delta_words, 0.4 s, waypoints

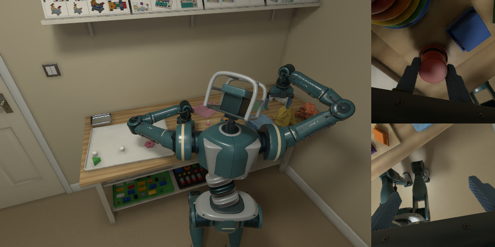R 502 620 1008, 0 100 0, 100 0 -1, 110. L -8 848 1048, 0 100 0, 74 0 -67, 41. Base. Camera 909, -1 59 81, 100 1 0

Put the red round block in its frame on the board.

L down 12 away 1 close 4 B500500500
